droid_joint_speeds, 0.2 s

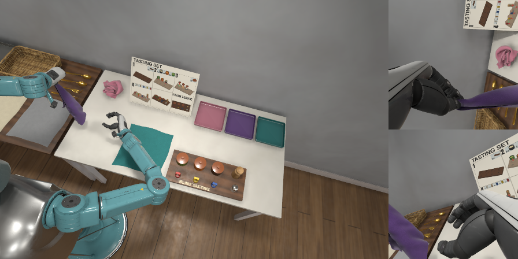R joints 58 59 -77 106 42 -1 104, 518 -123 1031, 8 95 -31, 100 -8 0, 36, tips 15 21 124, 21 72 125, 4 73 125. L joints 124 10 -98 88 63 -94 43, 557 69 1249, 26 59 -76, -94 33 -6, 0, tips 12 -46 123, 21 -49 125, 3 -50 125. Torso joints 355. Base. Camera 36 -581 2051, 46 0 -89, 18 -98 10

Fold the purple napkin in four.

[0.00, 0.00, 0.00, 0.00, 0.00, 0.00, 0.00, 0.62, 0.000, 0.000, 0.000, 0.000, 0.000, 0.000, 0.000, 0.000, 0.000, 0.04, -0.09, -0.21, 0.10, -0.22, -0.02, -0.28, 1.00, 0.000, 0.000, 0.000, 0.000, 0.000, 0.000, 0.000, 0.000, 0.000, -0.001, 0.000, 0.000, 0.00]
